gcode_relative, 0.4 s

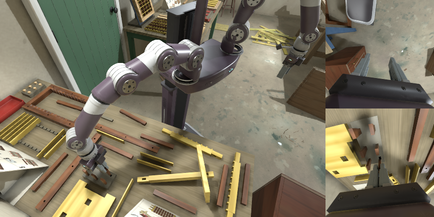R 83 -694 97, 23 11 -97, -44 90 -1, 7. L 332 331 275, 0 0 -100, 1 100 0, 54. Base. Camera 471 -698 845, -49 44 -75, 65 76 2

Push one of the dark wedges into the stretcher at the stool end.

T1 G91 G1 X-0.1 Y-0.7 Z56.9 A-3.3 B-0.1 C-0.1 S0.3
